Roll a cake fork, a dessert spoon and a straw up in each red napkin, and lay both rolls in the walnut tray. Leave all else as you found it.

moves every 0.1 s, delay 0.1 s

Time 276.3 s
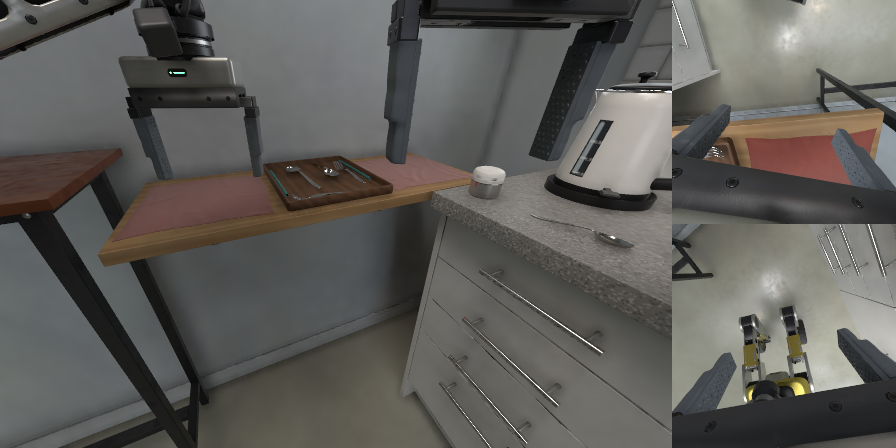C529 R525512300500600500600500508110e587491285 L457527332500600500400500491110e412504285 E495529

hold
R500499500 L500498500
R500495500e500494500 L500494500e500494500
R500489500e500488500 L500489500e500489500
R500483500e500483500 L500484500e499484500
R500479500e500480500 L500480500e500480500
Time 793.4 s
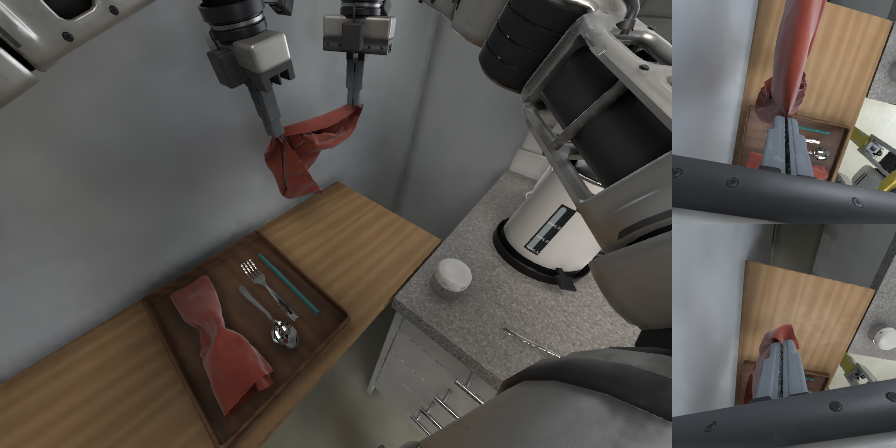C545 R507545379498600493594500467002e548510326 L475545346512599512572500430002e430513283 E478545

hold
hold
hold
hold
hold
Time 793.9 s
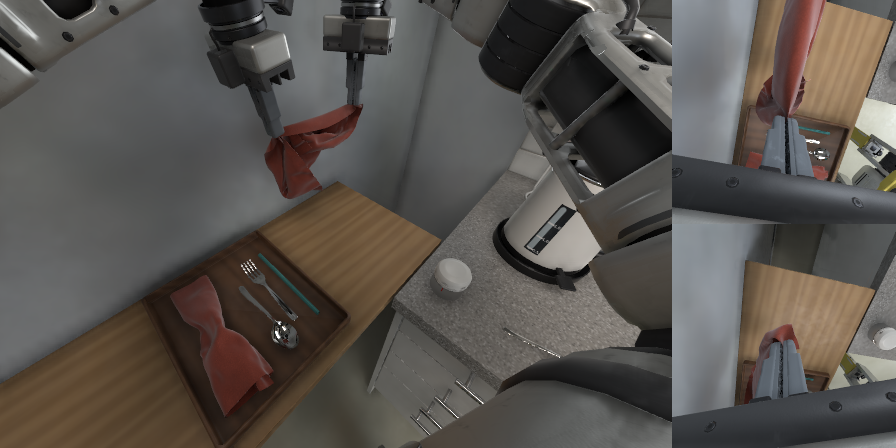C545 R507545379498600493594500467002e548510326 L475545346512599512572500430002e430513283 E478545

hold
hold
hold
hold
hold
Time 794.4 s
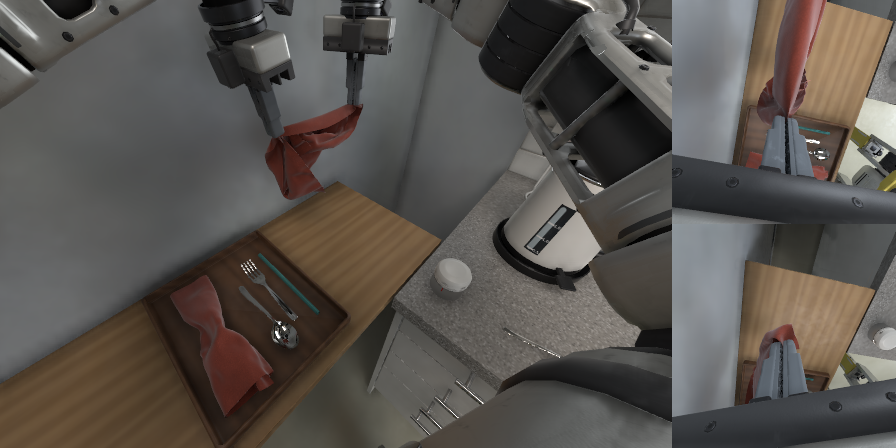C545 R507545379498600493594500467002e548510326 L475545346512599512572500430002e430513283 E478545

hold
hold
hold
R500497498500501500500 L502500500501500499500
R501493496 L504501500502500497500
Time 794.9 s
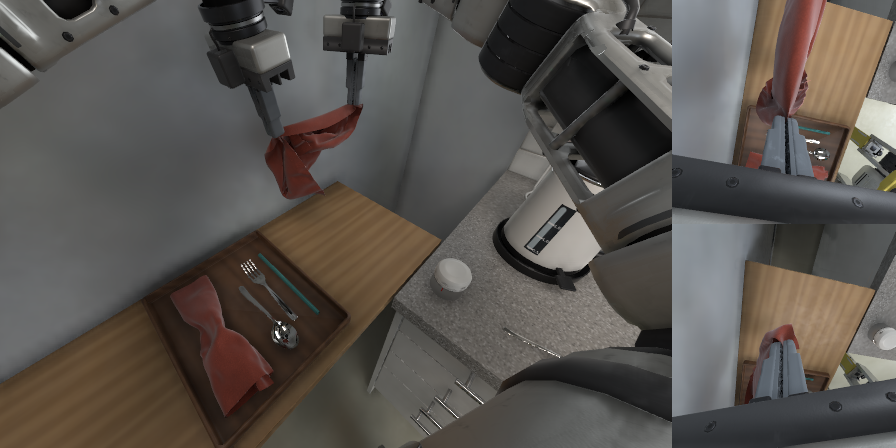C545 R507544378498600493594500467002e548510325 L475545346512598513572500430002e430514282 E478545

R503489493500501500500 L506502498504500496500
R504486490501502500500 L509503496505500495500
R504482488 L512503495506500493500
R506480487500502499500e511486495 L513503495507500492500
R505479486500502499500e511482493 L513503495508501492500
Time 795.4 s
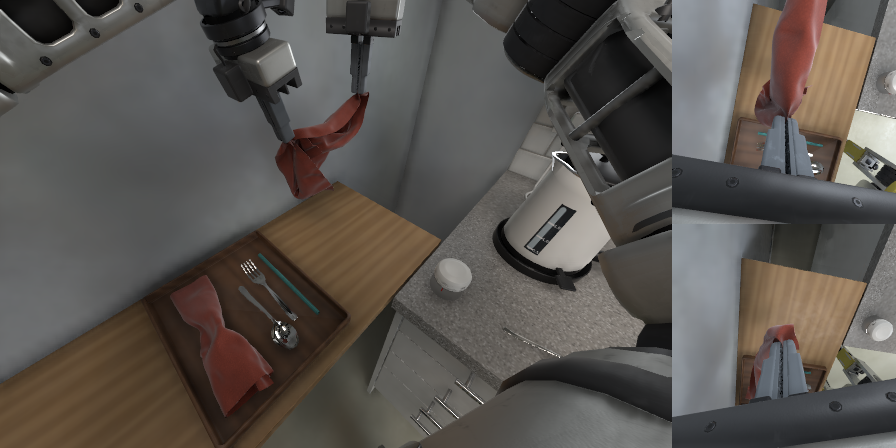C545 R509536373498600495593500464002e554506324 L480546344523595523572499430002e422518281 E478545

R504479485500502500500e511482492 L514504496507501493500
R504480485500502500500e510484492 L515504496507500493500
R505481486500503500500e510484491 L515504495507500493500
R505482485500504500500e510484490 L515504494507500493500
R505482484501505500500e511484489 L515503494507500493500
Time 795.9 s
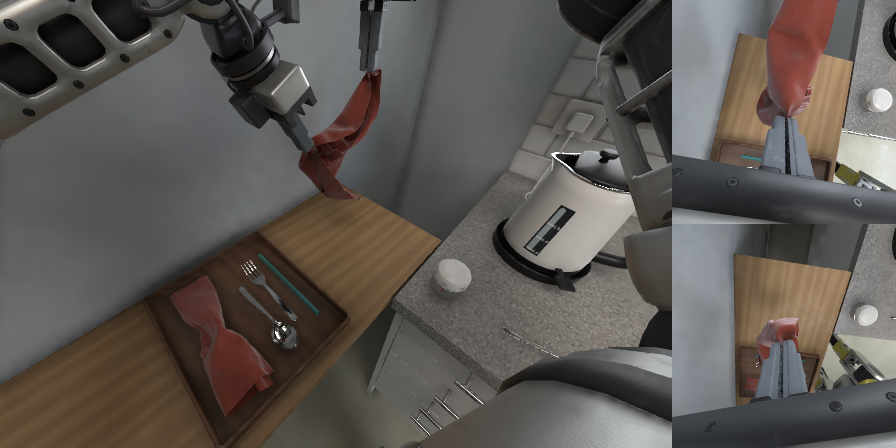C545 R512525365498600495591500459002e560496319 L488548342535587535571500430002e416524280 E478545

R506482484501505499500e511484489 L517503494507500493500
R506483485500504499500e509484488 L517504494507500493500
R506485485500504500500e509485488 L516504494506500493500
R505487486500504500500e509487488 L514503496505500494500
R504490490e505489491 L510502497504500496500
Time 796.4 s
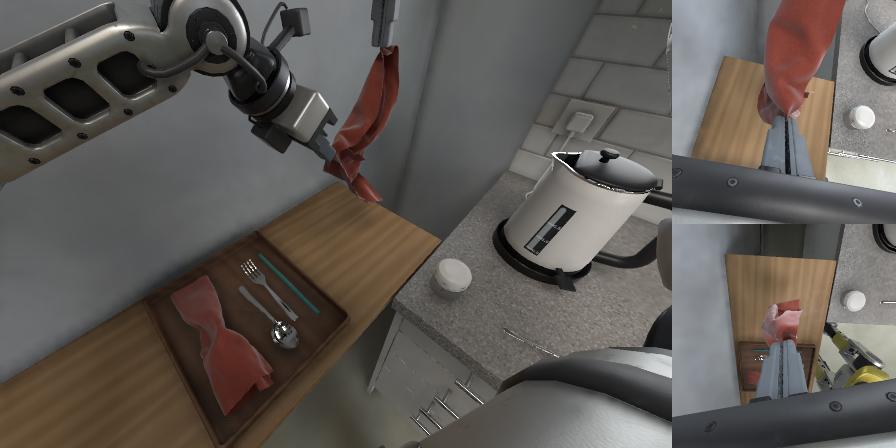C545 R515517357498600497588500452002e565488313 L497550339545577545571499430002e413530279 E478545

R503494494500502500500e503493494 L507501498503500497500
R501497497500501500500e502497497
Re500499499 L501500500
R500500500
hold
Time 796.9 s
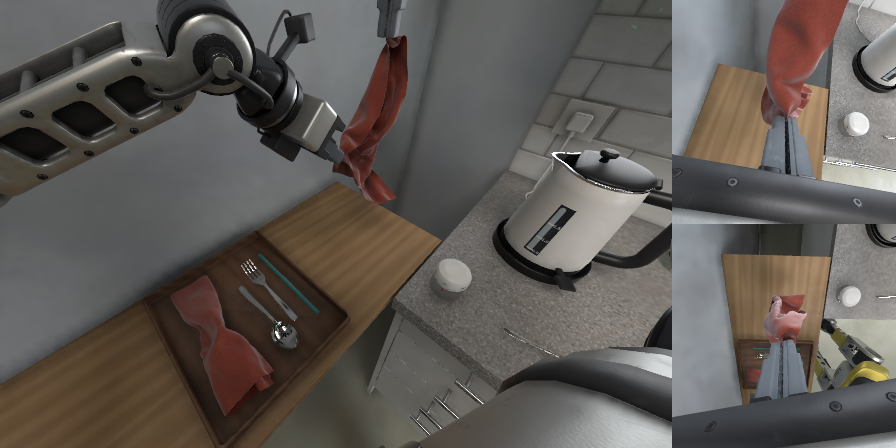C545 R516515355498600497587500451002e566486311 L499550338547574547571499430002e413531278 E478545

hold
L500500500500500500514
L500500500500500500512
hold
hold
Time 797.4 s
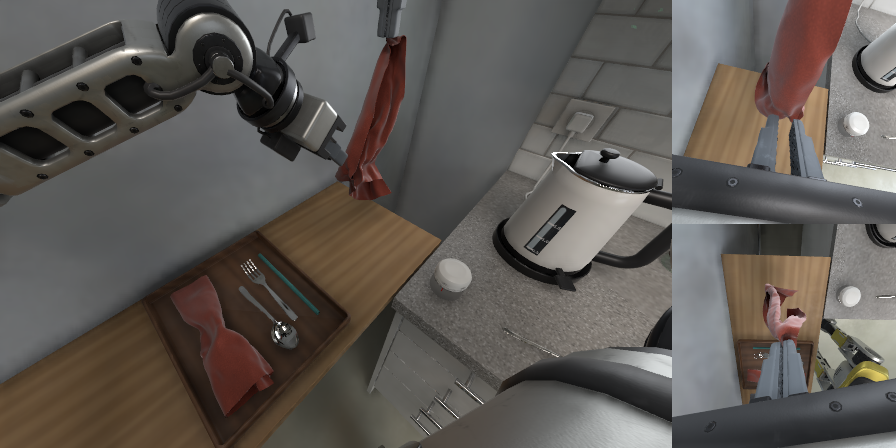C545 R516515355498600497587500451002e566486311 L499550338547574547571499430014e413531278 E478545

L500500500500500500516
hold
hold
hold
hold
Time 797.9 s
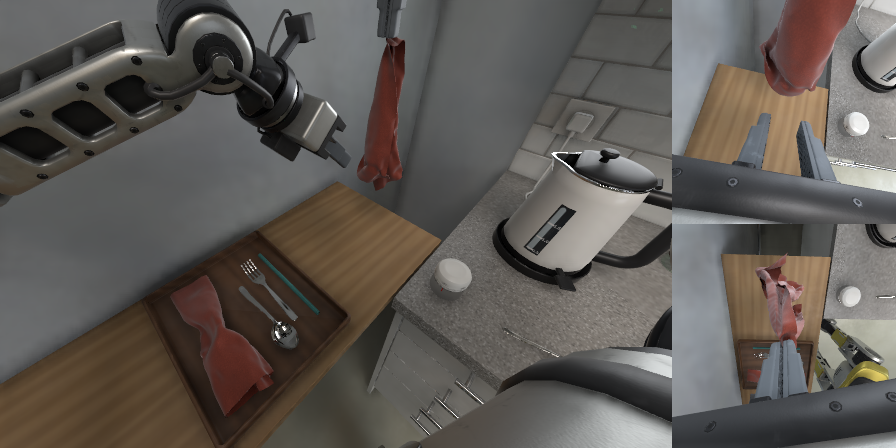C545 R516515355498600497587500451002e566486311 L499550338547574547571499430030e413531278 E478545

hold
hold
hold
hold
hold
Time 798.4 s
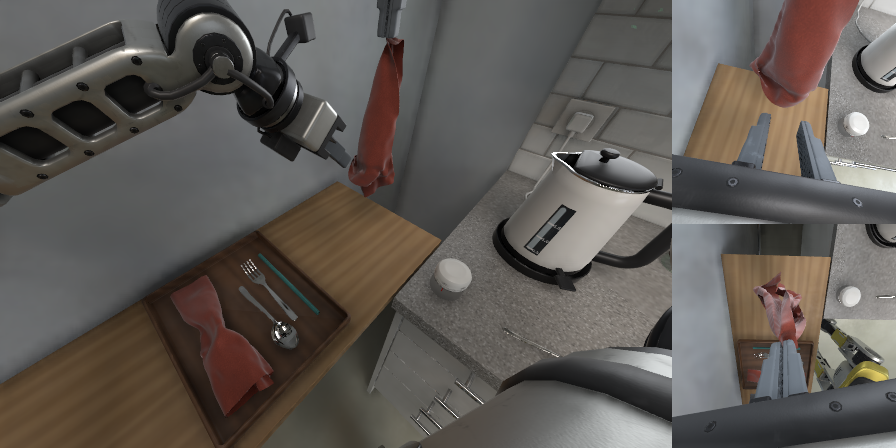C545 R516515355498600497587500451002e566486311 L499550338547574547571499430030e413531278 E478545

L499501498501500500505
L497502496
L494504494
L491505492501500499505
L490507490502500499500
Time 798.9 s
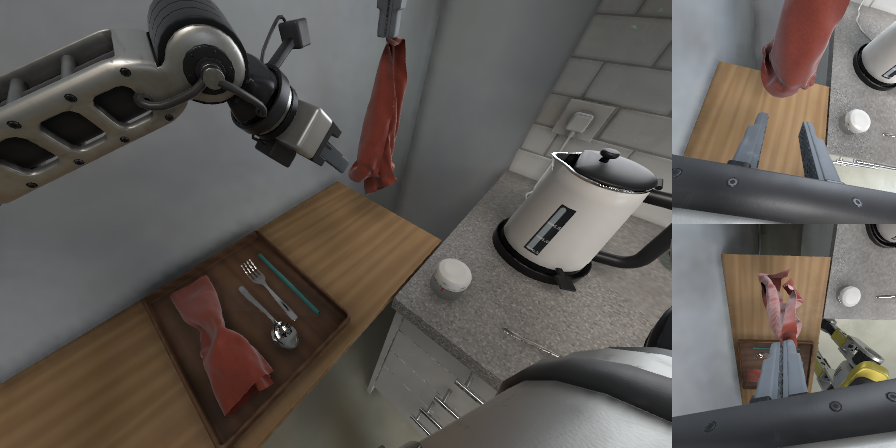C545 R516515355498600497587500451002e566486311 L496552336548573548572500430040e409532277 E478545

L490509490502500499500
L491511491
L491512492501500499503
L492513491
L493514491
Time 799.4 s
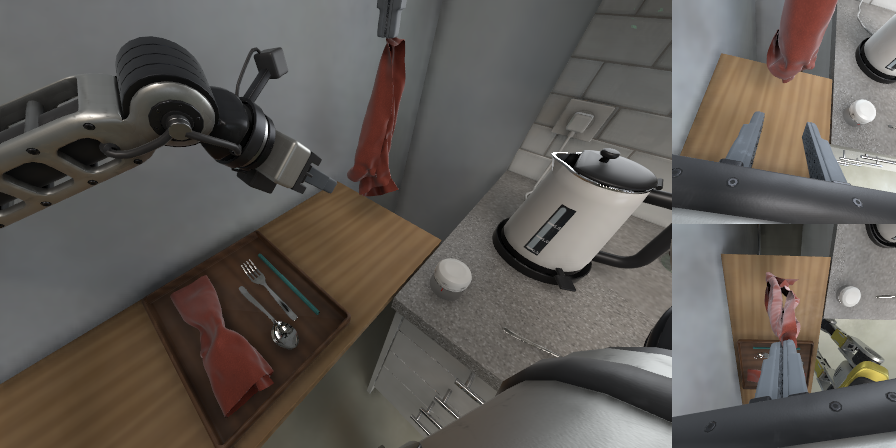C545 R516515355498600497587500451002e566486311 L491558331549571550572500430043e402538272 E478545

L494512492
L495511493
L497508495
L498506496
hold
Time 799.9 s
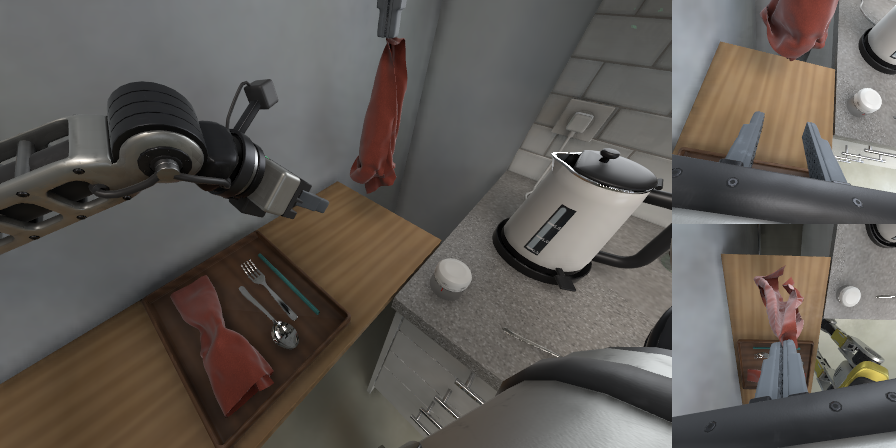C545 R516515355498600497587500451002e566486311 L489563327549571550571500430043e399541269 E478545

hold
hold
hold
hold
hold
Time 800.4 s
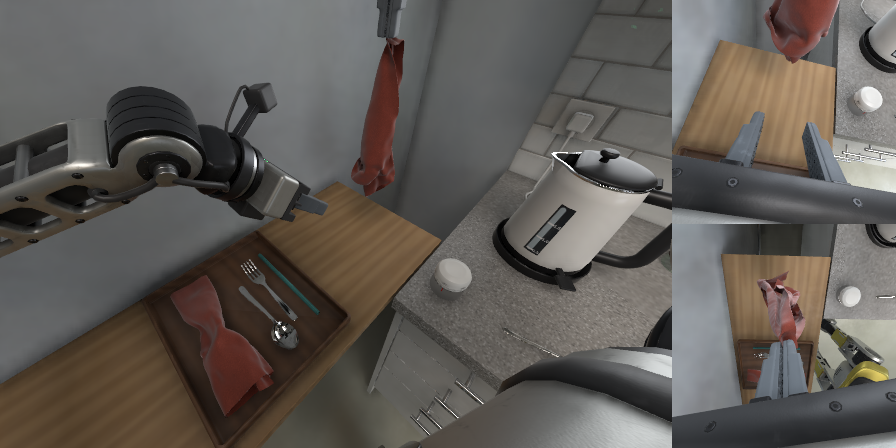C545 R516515355498600497587500451002e566486311 L489563327549571550572500430043e399541269 E478545

hold
hold
hold
hold
hold
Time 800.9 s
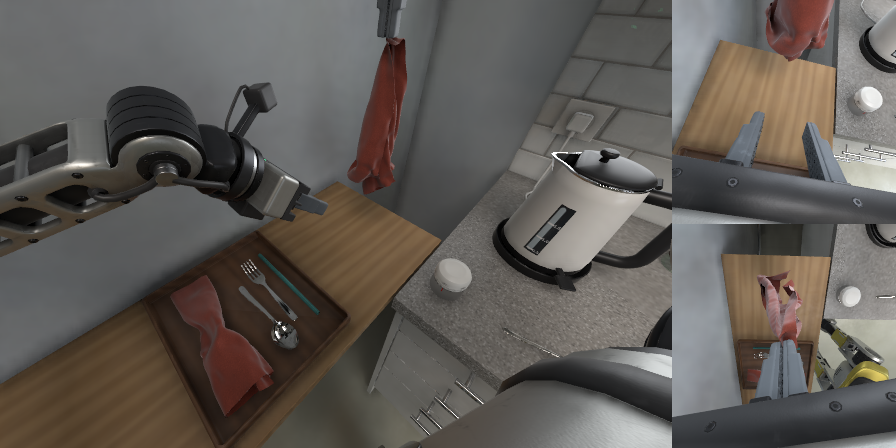C545 R516515355498600497587500451002e566486311 L489563327549571550572500430043e399541269 E478545

hold
hold
hold
hold
hold
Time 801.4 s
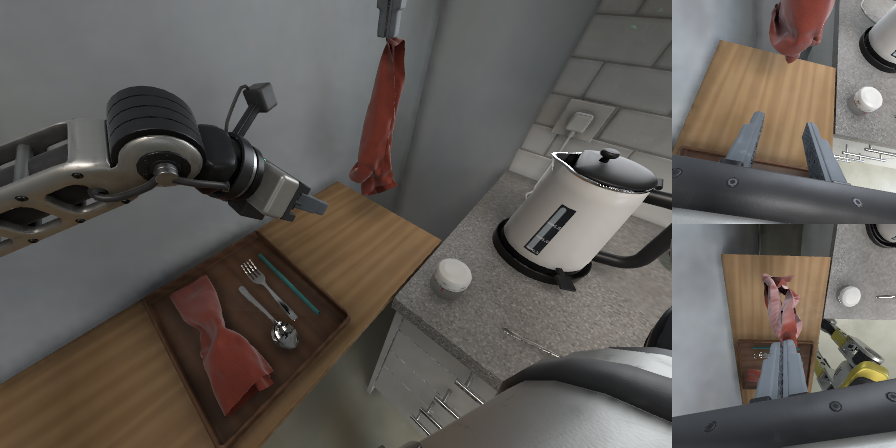C545 R516515355498600497587500451002e566486311 L489563327549571550572500430043e399541269 E478545

hold
hold
hold
hold
hold
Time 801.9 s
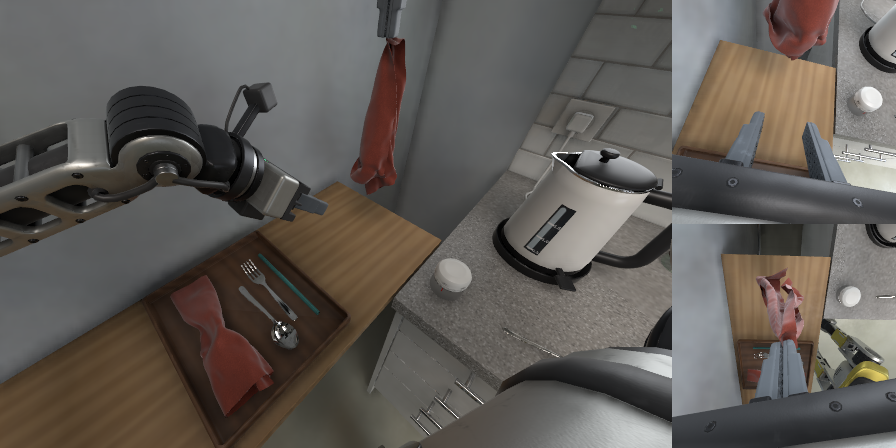C545 R516515355498600497587500451002e566486311 L489563327549571550572500430043e399541269 E478545

hold
hold
hold
hold
hold
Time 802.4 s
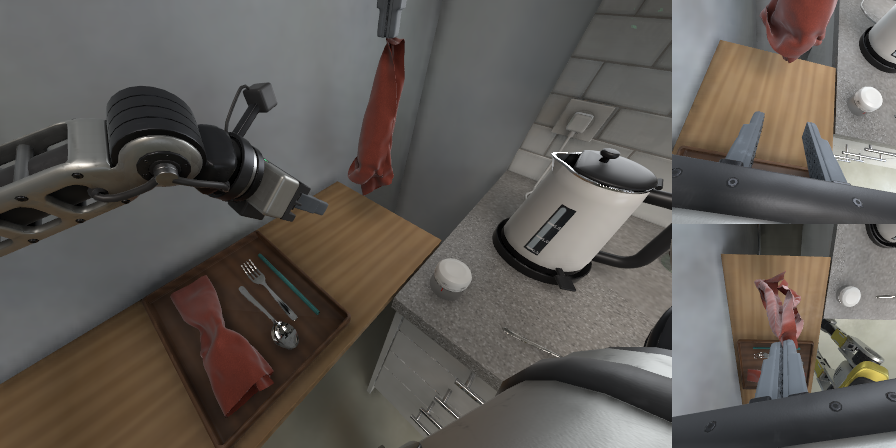C545 R516515355498600497587500451002e566486311 L489563327549571550572500430043e399541269 E478545

hold
hold
hold
hold
hold
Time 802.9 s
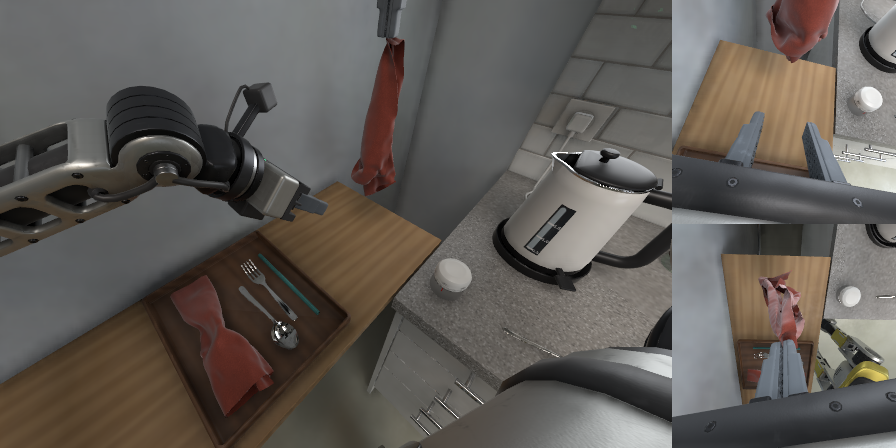C545 R516515355498600497587500451002e566486311 L489563327549571550572500430043e399541269 E478545

hold
hold
hold
hold
hold
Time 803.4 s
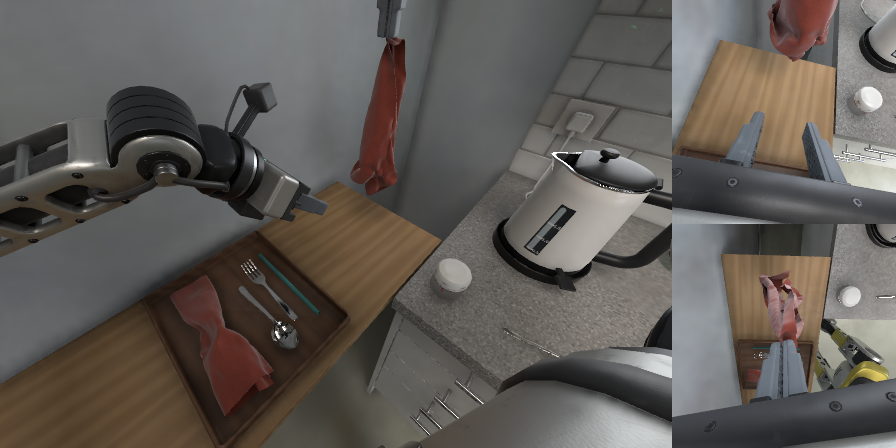C545 R516515355498600497587500451002e566486311 L489563327549571550572500430043e399541269 E478545

hold
hold
hold
hold
hold
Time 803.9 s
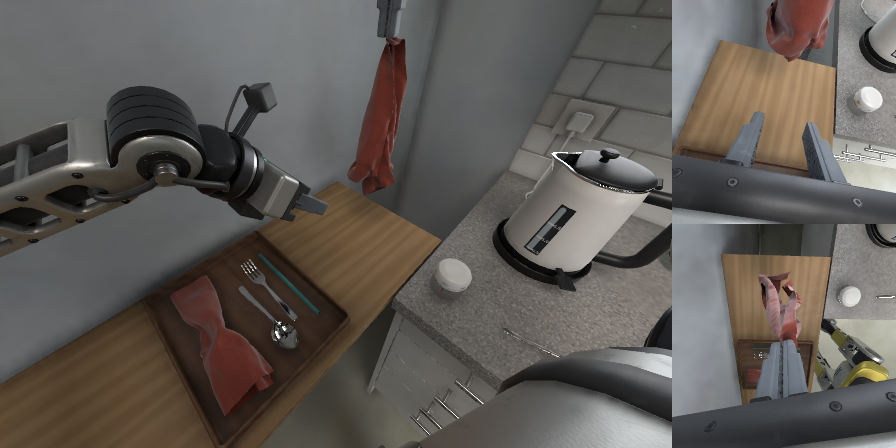C545 R516515355498600497587500451002e566486311 L489563327549571550572500430043e399541269 E478545

hold
hold
hold
hold
hold
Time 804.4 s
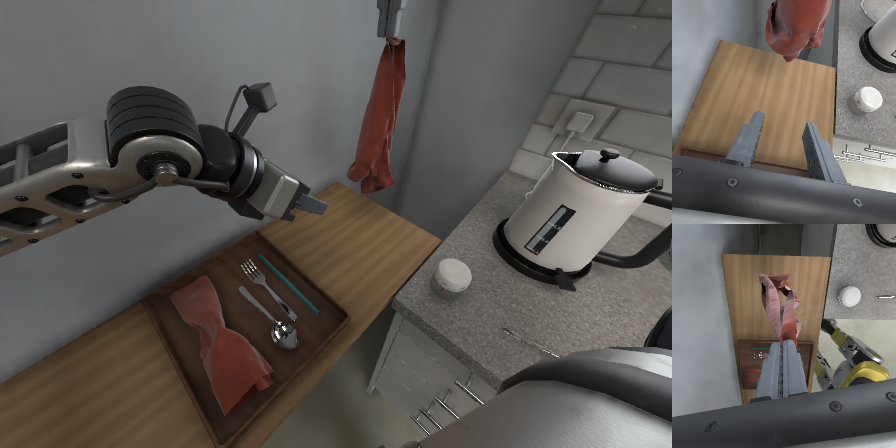C545 R516515355498600497587500451002e566486311 L489563327549571550572500430043e399541269 E478545

hold
hold
hold
hold
hold
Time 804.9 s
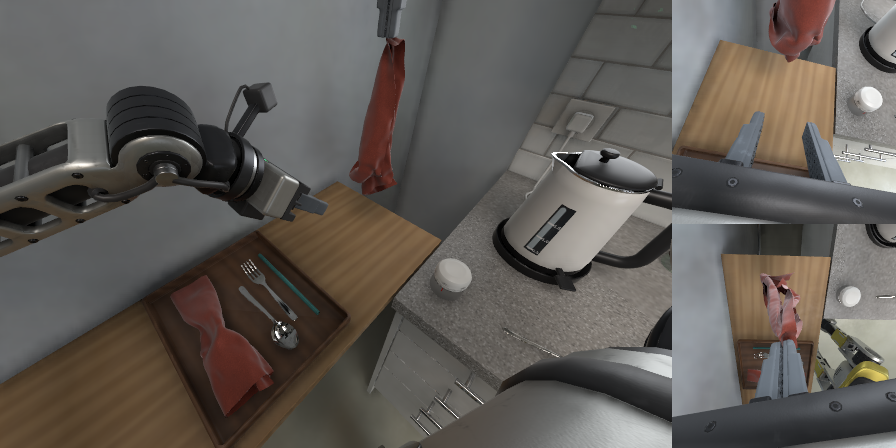C545 R516515355498600497587500451002e566486311 L489563327549571550572500430043e399541269 E478545

hold
hold
hold
hold
hold
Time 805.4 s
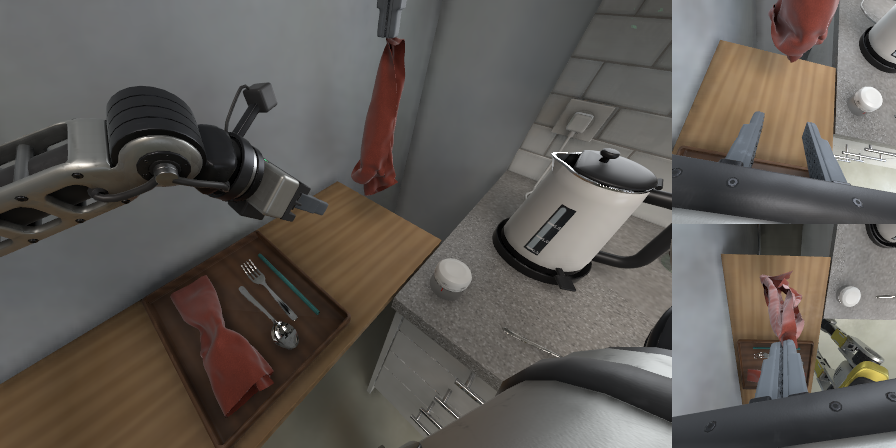C545 R516515355498600497587500451002e566486311 L489563327549571550572500430043e399541269 E478545

hold
hold
hold
hold
hold
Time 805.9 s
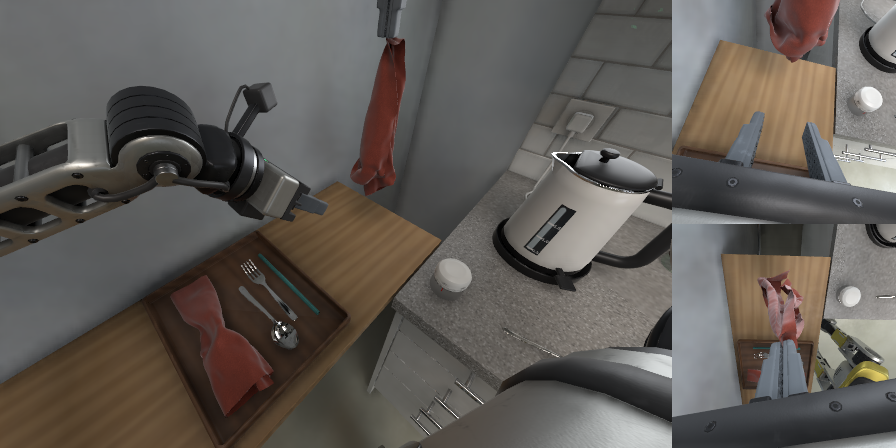C545 R516515355498600497587500451002e566486311 L489563327549571550572500430043e399541269 E478545

hold
hold
hold
hold
hold
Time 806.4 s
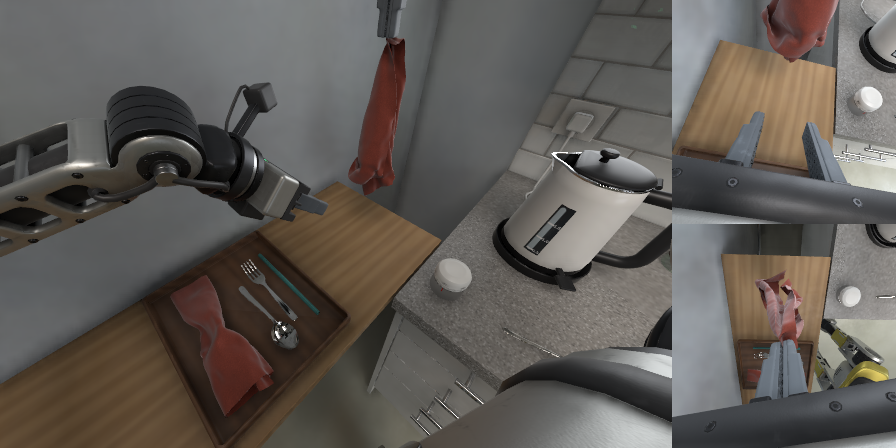C545 R516515355498600497587500451002e566486311 L489563327549571550572500430043e399541269 E478545

hold
hold
hold
hold
hold
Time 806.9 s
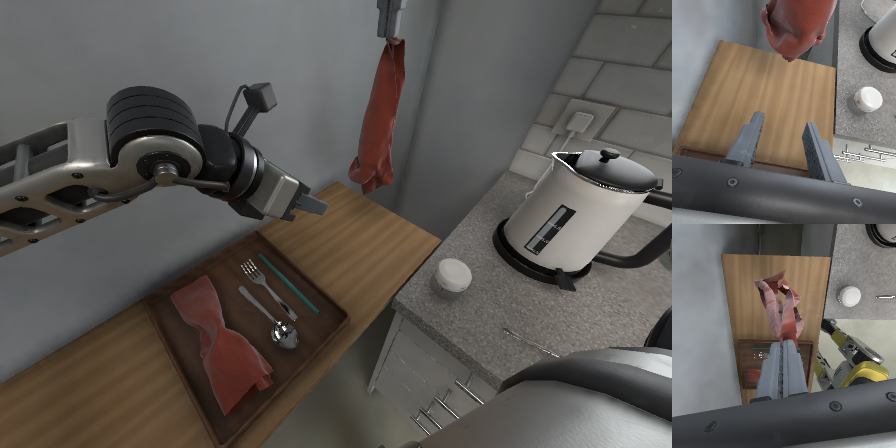C545 R516515355498600497587500451002e566486311 L489563327549571550572500430043e399541269 E478545

hold
hold
hold
hold
hold
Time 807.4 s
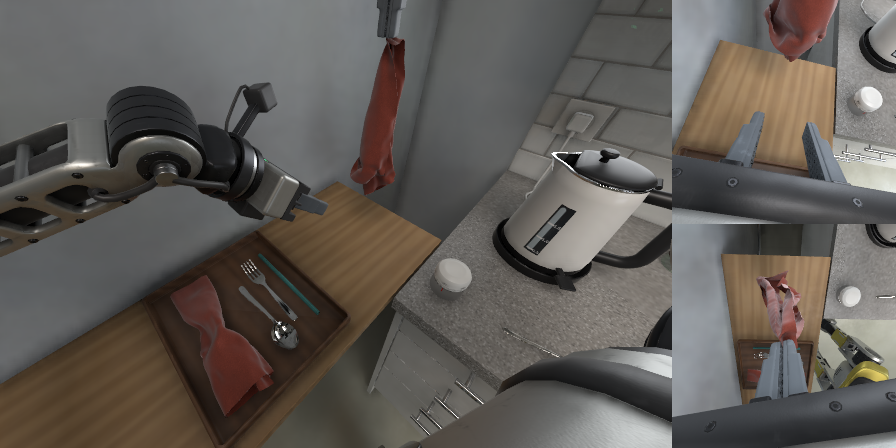C545 R516515355498600497587500451002e566486311 L489563327549571550572500430043e399541269 E478545

hold
hold
hold
hold
hold
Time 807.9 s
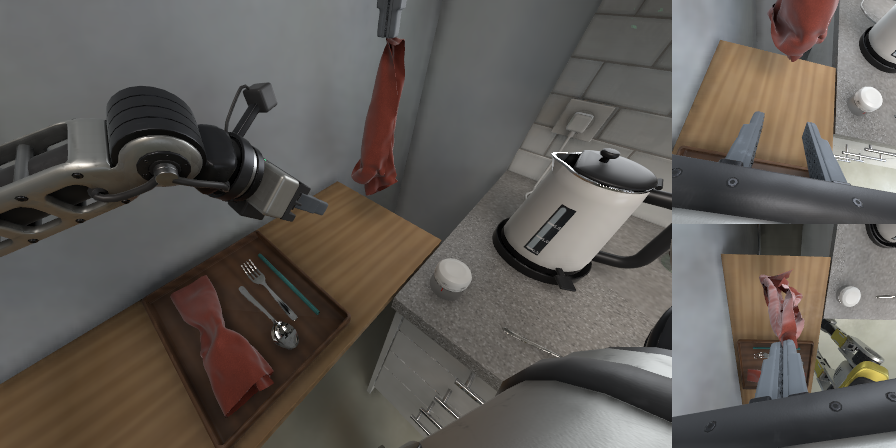C545 R516515355498600497587500451002e566486311 L489563327549571550572500430043e399541269 E478545

hold
hold
hold
hold
hold
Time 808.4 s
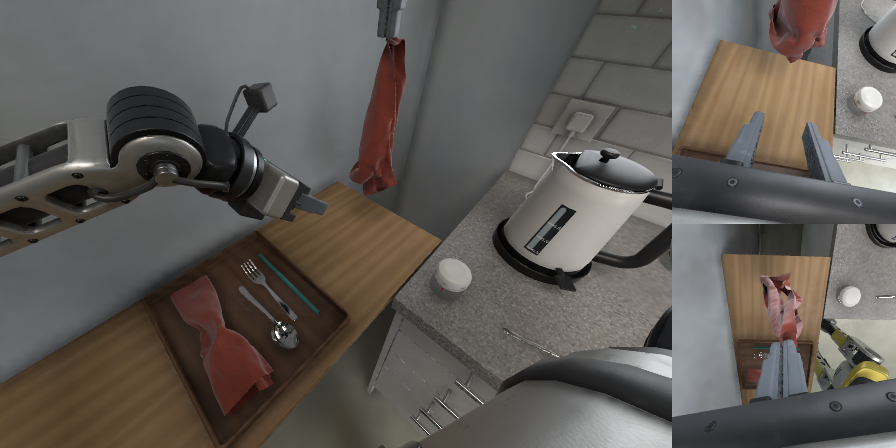C545 R516515355498600497587500451002e566486311 L489563327549571550572500430043e399541269 E478545

hold
hold
hold
hold
L501503502501500499500
L503506504502500498500
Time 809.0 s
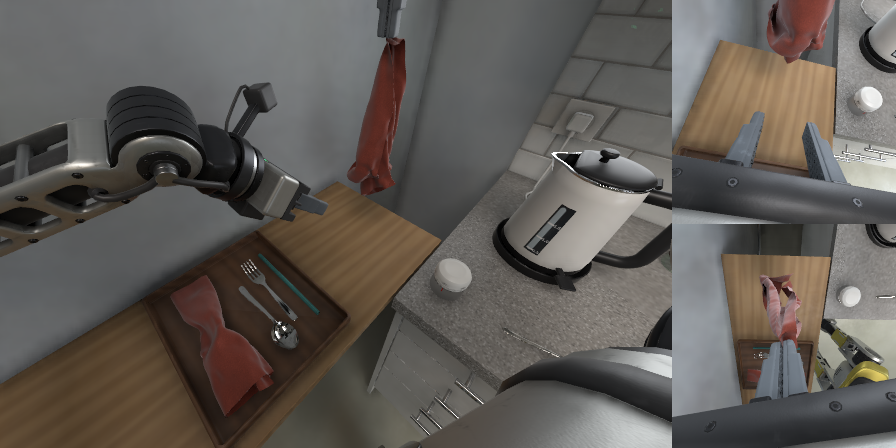C545 R516515355498600497587500451002e566486311 L489563327549571550572500430043e399541269 E478545

L505509507502500498500
L507511509502500498500
L509513511503500497500
L510514513504500496500
L511515513504500496500
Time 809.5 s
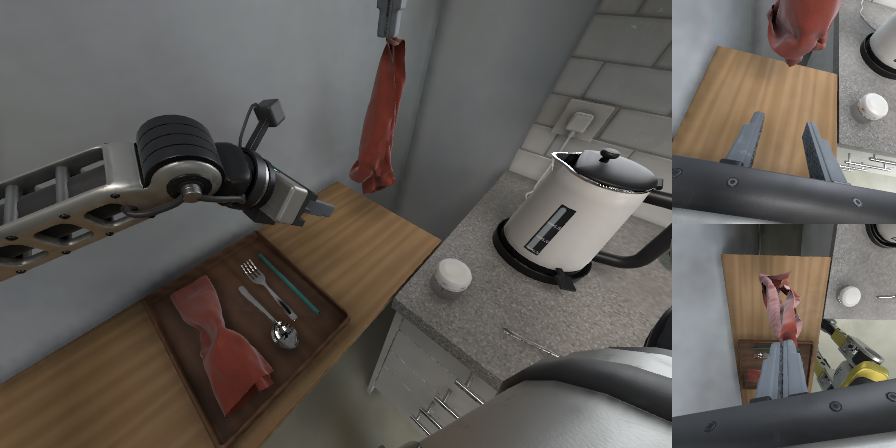C545 R516515355498600497587500451002e566486311 L493569332552566554572500430043e402548269 E478545

L511514513504500496500
L511512512504500496500
L511511512503500497500
L512511513503500497500
L514510514504500497500
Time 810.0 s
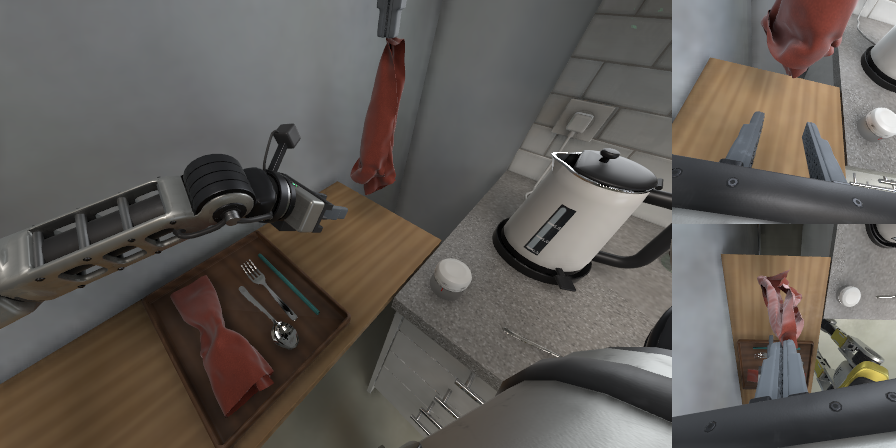C545 R516515355498600497587500451002e566486311 L499576339556559558571500430043e407555271 E478545

L513509513503500497500
L511508511503500497500
L508505508
L505502505502500498500
L503500503
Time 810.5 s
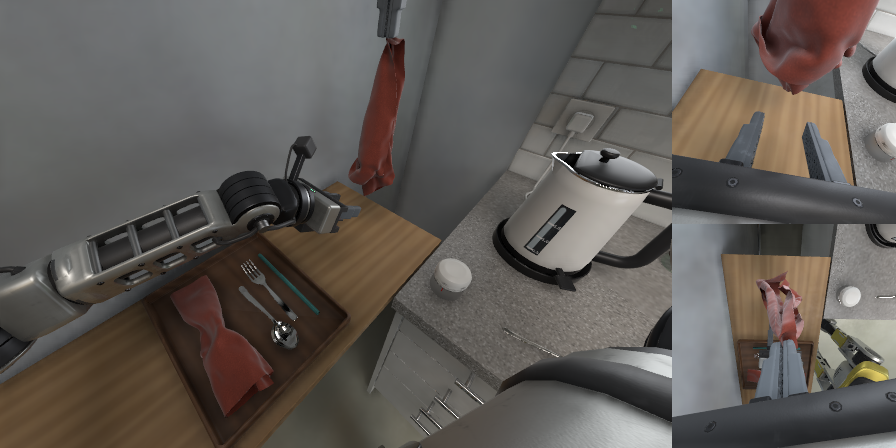C545 R516515355498600497587500451002e566486311 L505580345559553560571500430043e412559272 E478545

hold
L500500500
hold
hold
hold
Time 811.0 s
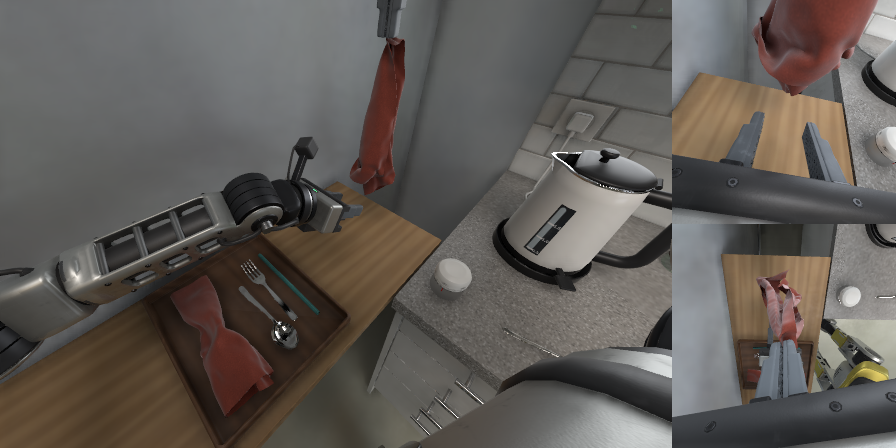C545 R516515355498600497587500451002e566486311 L505580345560552561571500430043e413559272 E478545

hold
hold
hold
hold
hold
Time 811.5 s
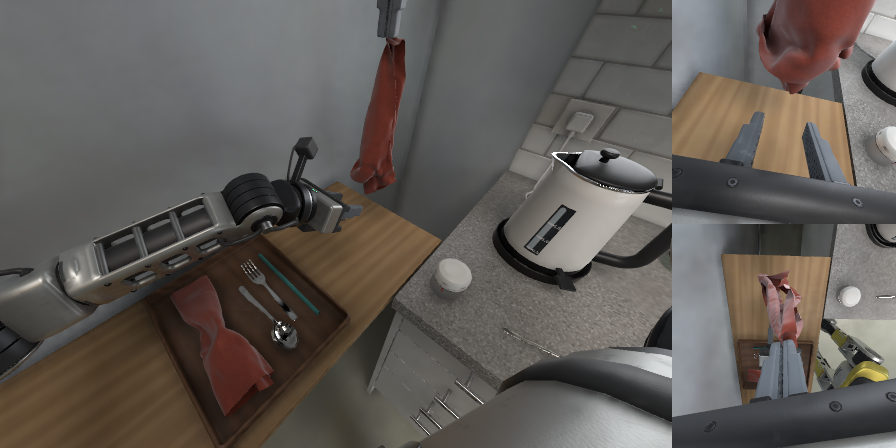C545 R516515355498600497587500451002e566486311 L505580345560552561571500430043e413559272 E478545

hold
hold
hold
hold
hold
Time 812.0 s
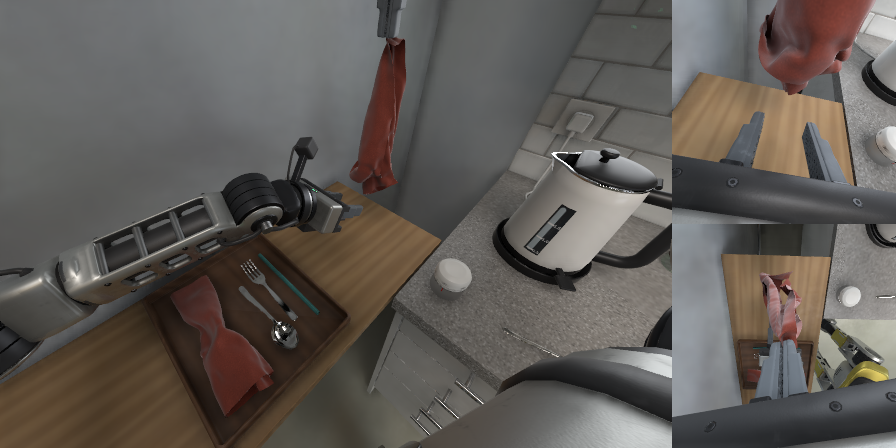C545 R516515355498600497587500451002e566486311 L505580345560552561571500430043e413559272 E478545

hold
hold
hold
hold
hold
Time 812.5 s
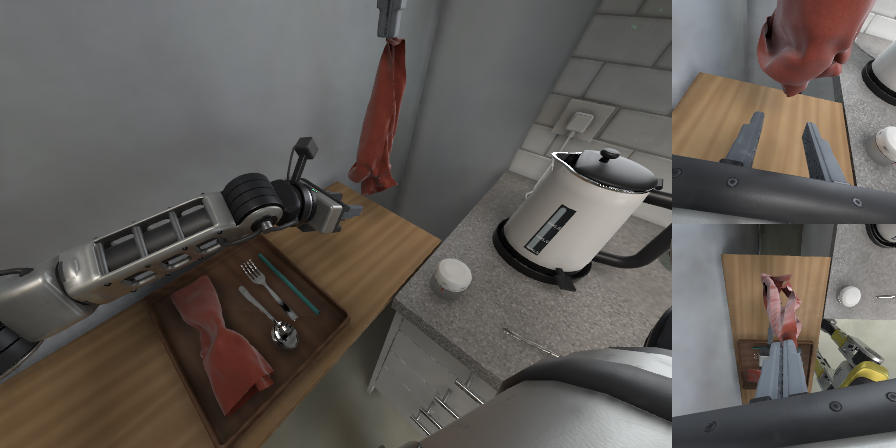C545 R516515355498600497587500451002e566486311 L505580345560552561571500430043e413559272 E478545

hold
R500501500500502500500 L500499499
R499501500500504500500
R499502500500506500500 L499498499
R499503499500507500500 L498498498
R500503499500509500500 L498497497
R501503500500510500500 L498497497
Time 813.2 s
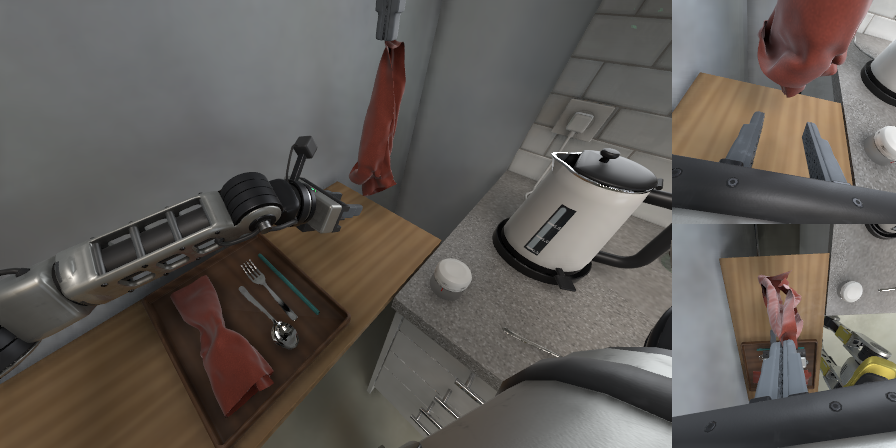C545 R515516355498600497582500442002e567486311 L505579345560552561571500430043e412559271 E478545

R500504500500510500500 L498497497
R500504499500510500500 L498497498
R500504499500511500500 L497496498
R500503500500511500500 L497496497
R500503500500510500500 L498496497
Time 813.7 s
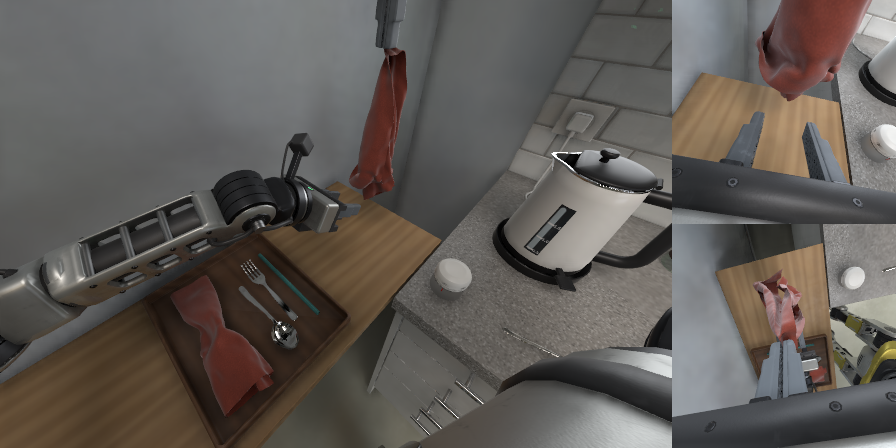C545 R515518354498600497569500427002e568486311 L503577343560552561571500430043e410558271 E478545

R500503500501510500500 L499497498501500499500
R501503500501510500500 L499497499
R501503500500511500500 L498496499
R500504500500511500500 L498496499
R500504500500510500500e501497497 L498497498
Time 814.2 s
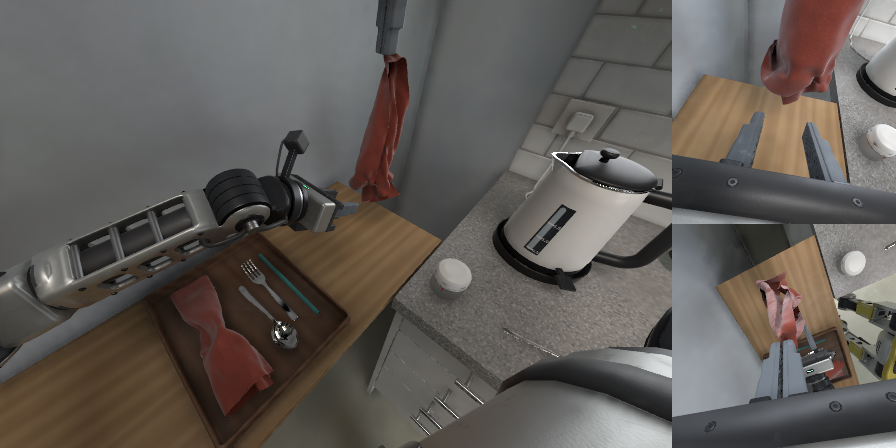C545 R516520354497600498553500415002e569487310 L502575342560551561571500430043e409558270 E478545

R500503500500510500500 L498497498
R500502500500510500500 L498496498
R500503500500510500500 L498496498
R501504500500510500500 L499497498500500499500
R501504499500510500500 L499498498
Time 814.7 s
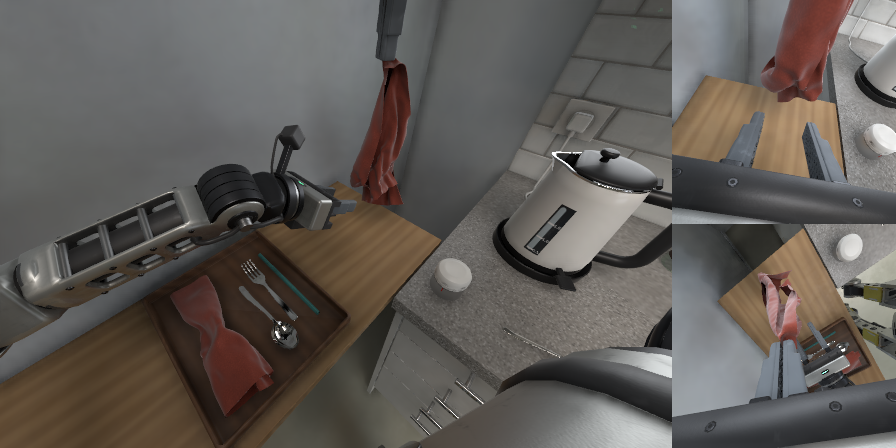C545 R516522354497600499536500407002e570486309 L501573341560551561571500430043e408558270 E478545

R500503500500509500500 L499498498
R499502500500506500500 L499498498
R499502500500504500500 L499498499
hold
hold
